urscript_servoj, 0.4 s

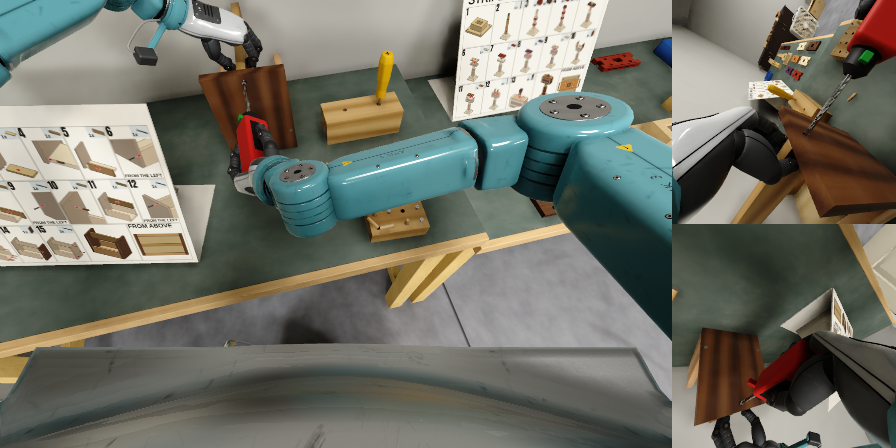R joints 78 5 -101 106 6 -62 -45, 479 139 992, 97 23 -3, -18 68 -71, 35, tips 13 22 124, 25 71 125, 4 74 125. L joints 90 32 -88 54 119 -50 -73, 668 186 1000, 33 -2 -94, -22 97 -10, 11, tips 15 -34 123, 20 -60 124, 4 -61 124. Torso joints 327. Base. Head 0 62. Camera 124 -1 1363, 47 0 -88, 0 -100 0
servoj([1.3583, 0.0910, -1.7601, 1.8439, 0.0998, -1.0824, -0.7918]) # right
rq_move(162) # right
set_thumb([0.013, 0.022, 0.124]) # right
set_index([0.025, 0.071, 0.125]) # right
set_middle([0.004, 0.074, 0.125]) # right
servoj([1.5795, 0.5564, -1.5429, 0.9499, 2.0701, -0.8756, -1.2726]) # left
rq_move(225) # left
set_thumb([0.015, -0.034, 0.123]) # left
set_index([0.020, -0.060, 0.124]) # left
set_middle([0.004, -0.061, 0.124]) # left
set_torso([0.327])
set_base([0.000, 0.000, 0.0000])
set_head([0.0002, 1.0838])

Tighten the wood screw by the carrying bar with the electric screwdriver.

servoj([1.3608, 0.0913, -1.7537, 1.8203, 0.1003, -1.0616, -0.7925]) # right
rq_move(202) # right
set_thumb([0.021, 0.068, 0.104]) # right
set_index([0.020, 0.041, 0.114]) # right
set_middle([0.004, 0.052, 0.117]) # right
servoj([1.5744, 0.5546, -1.5408, 0.9364, 2.0735, -0.8808, -1.2828]) # left
rq_move(255) # left
set_thumb([0.021, -0.072, 0.103]) # left
set_index([0.019, -0.027, 0.105]) # left
set_middle([0.005, -0.046, 0.116]) # left
set_base([0.000, 0.000, 0.0002])
